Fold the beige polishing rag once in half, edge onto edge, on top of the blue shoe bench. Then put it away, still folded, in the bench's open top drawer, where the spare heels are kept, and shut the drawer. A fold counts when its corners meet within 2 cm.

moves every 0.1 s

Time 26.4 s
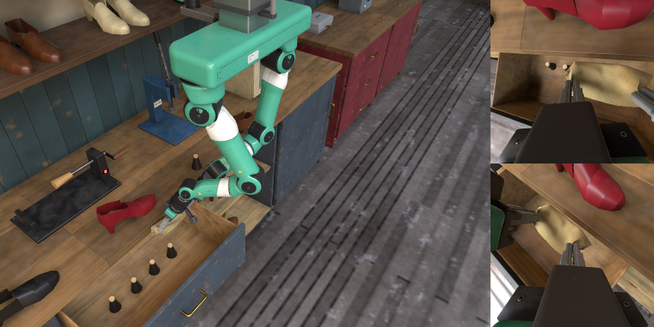C541 R434803520439579489498512599003e516734563 L417804497449586499538524589004e504727488

R500526500e500526500 L500526500e500526500
R500532500e499527499 L500531500e499528500
R500533500e498527499 L500533500e498529500
R500532500e499527499 L500532500e499528500
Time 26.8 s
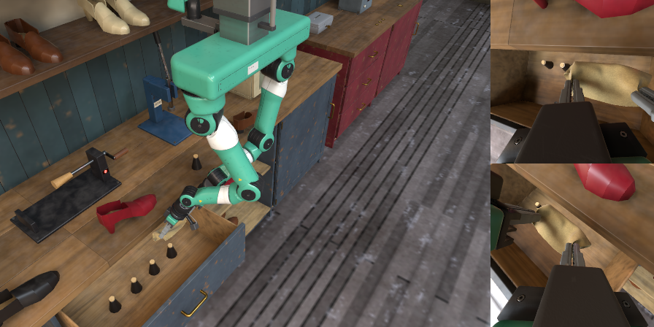C541 R434813520439579489498512599003e515742563 L417814497449586499538524590004e504735488

R500529500e500527500 L500529500e499528500
R500528500e500527500 L500528500e500528500
R500527500e500528500 L500527500e500527500
R501528500e500528500 L500528500e500528500
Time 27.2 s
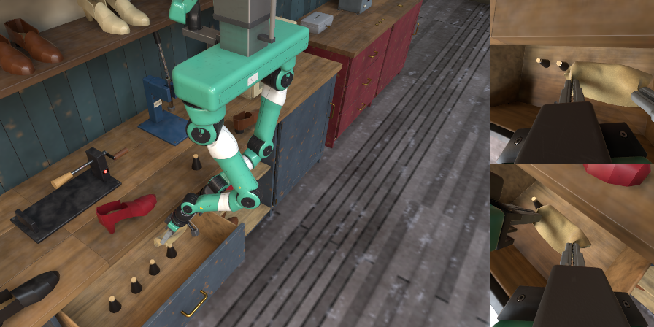C541 R434822520439579489498512599003e515751563 L417823497449586499538524590004e503744488

R500528500e500528500 L500528500e500528500
R500528500e500528500 L500527500e500528500
R500528500e500528500 L500528500e500528500
R500527500e500528500 L500527500e501528500
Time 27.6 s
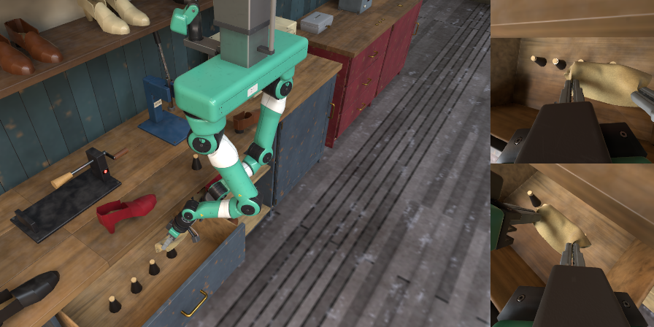C541 R434831520439579489498512599003e515760563 L417832497449586499538524590004e503753488

R500527500e500528500 L500528500e500528500
R500528500e500528500 L500528500e500528501
R500528500e500528500 L500528500e500528501
R500528500e500528500 L500528500e500528501
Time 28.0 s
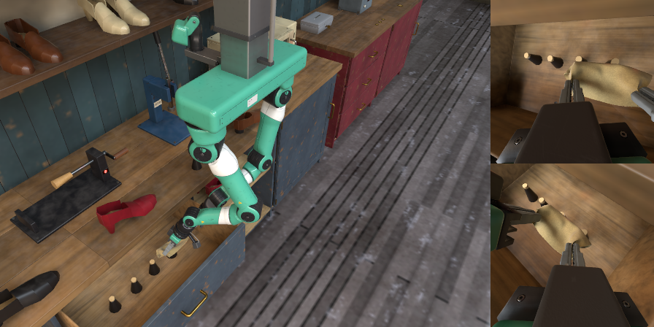C541 R434840520439579489498512599003e515769563 L417841497449586499538524590004e503762488

R500527500e501528500 L500526500e501528500
R500528500e500528500 L500528500e500528500
R500527500e500528500 L500527500e501528500
R500527500e500528500 L500528500e500528500
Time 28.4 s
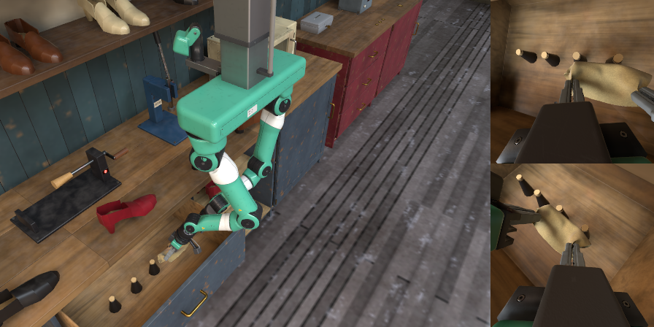C541 R434849520439579489498512599003e515778563 L417850497449586499538524590004e503771488

R500526500e501528500 L500527500e501528500
R501525500e501528501 L500524499e502527500
R501520500e502527502 L500519500e503525500
R500513500e501519501 L500513500e502518500
